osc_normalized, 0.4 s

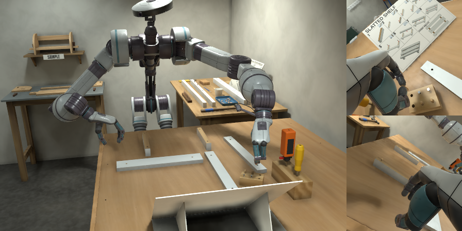R 591 -269 874, 0 14 -99, 1 99 14, 50, tips 22 22 153, 30 93 155, 6 93 154. L 1034 307 903, 0 1 -100, -95 32 0, 0, tips 24 -45 132, 28 -69 135, 9 -55 79. Base. Camera 2153 -198 1496, -94 15 -31, 16 99 -3

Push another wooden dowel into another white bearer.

[0.000, 0.000, 0.000, 0.000, 0.000, 0.000, 0.16, 0.000, 0.000, 0.000, 0.000, 0.000, 0.000, 0.000, 0.000, 0.000, -0.437, -0.229, 0.142, -0.007, -0.006, -0.048, 1.00, 0.000, 0.000, 0.000, 0.000, 0.000, 0.000, 0.000, 0.000, 0.000, 0.000, 0.000, 0.000]
